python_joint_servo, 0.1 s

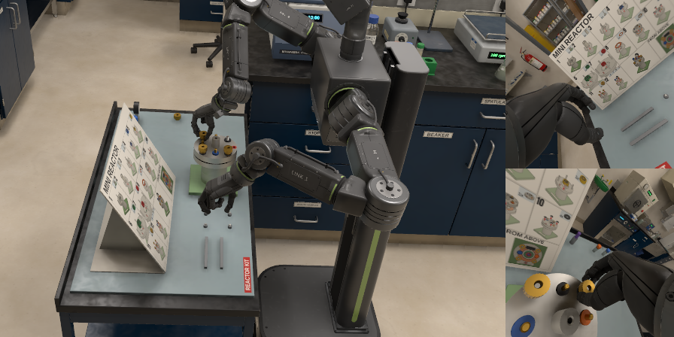R joints 120 7 -128 116 77 -75 140, 453 -34 167, 0 0 -100, 85 -53 0, 17, tips 14 23 104, 20 51 105, 5 54 105, -8 36 47, -18 35 43. L joints 125 101 -122 133 65 -65 37, 409 372 206, 0 0 -100, -100 0 0, 33, tips 12 -17 104, 20 -62 106, 5 -62 105, -8 -34 55, -18 -33 50. Torso joints 730. Base. Camera 452 1534 1146, -8 -82 -57, -100 4 8
right.servo_j([2.093, 0.118, -2.228, 2.031, 1.340, -1.303, 2.445])
right.gripper.move(0.017)
right.move_thumb(0.014, 0.023, 0.104)
right.move_index(0.020, 0.051, 0.105)
right.move_middle(0.005, 0.054, 0.105)
right.move_ring(-0.008, 0.036, 0.047)
right.move_little(-0.018, 0.035, 0.043)
left.servo_j([2.176, 1.765, -2.134, 2.313, 1.137, -1.134, 0.641])
left.gripper.move(0.033)
left.move_thumb(0.012, -0.017, 0.104)
left.move_index(0.020, -0.062, 0.106)
left.move_middle(0.005, -0.062, 0.105)
left.move_ring(-0.008, -0.034, 0.055)
left.move_little(-0.018, -0.033, 0.050)
torso.move(0.730)
base.move(0.000, 0.000, 0.000)

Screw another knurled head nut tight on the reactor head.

right.servo_j([2.128, 0.026, -2.260, 1.948, 1.530, -1.333, 2.579])
right.gripper.move(0.016)
right.move_thumb(0.015, 0.023, 0.104)
right.move_index(0.020, 0.052, 0.105)
right.move_ring(-0.008, 0.035, 0.047)
left.servo_j([2.177, 1.764, -2.132, 2.318, 1.137, -1.138, 0.646])
left.gripper.move(0.032)
left.move_thumb(0.012, -0.016, 0.104)
